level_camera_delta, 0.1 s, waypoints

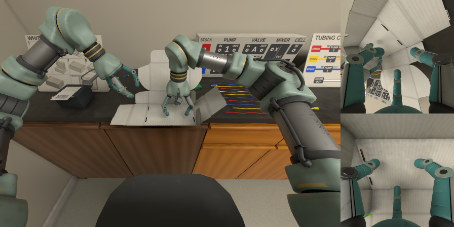R 30 342 389, 0 100 0, -87 0 50, 80, tips 0 -48 147, 41 24 147, -42 24 146. L -167 253 409, 44 89 10, -89 41 22, 61, tips 0 39 147, 33 -19 147, -33 -19 147. Base. Head 0 43. Camera 378, 0 69 73, 100 0 0

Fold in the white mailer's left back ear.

R501537500500500500501t500500500i500500500m500500500 L470512510513520475499t500499500i500500500m500500500 B500500500 E500499
